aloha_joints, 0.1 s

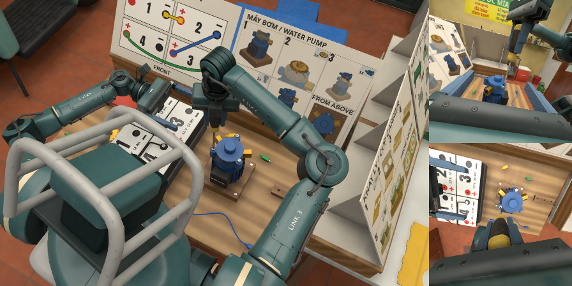R joints 102 10 -81 85 -80 102 -128, 438 20 311, 1 0 -100, 42 -91 0, 29. L joints 39 50 -43 92 -32 63 -86, 466 128 244, 0 -100 0, -100 0 0, 110. Torso joints 353. Base. Camera -98 -231 1163, 48 22 -85, 47 -88 3
[0.674, 0.878, -0.749, 1.603, -0.555, 1.092, -1.497, 1.00, 1.775, 0.169, -1.414, 1.479, -1.391, 1.773, -2.230, 0.26, 0.353, 0.000, 0.000, 0.000]

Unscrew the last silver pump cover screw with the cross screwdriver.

[0.674, 0.878, -0.748, 1.603, -0.555, 1.093, -1.497, 1.00, 1.768, 0.173, -1.405, 1.486, -1.396, 1.777, -2.362, 0.00, 0.353, 0.000, 0.000, 0.000]
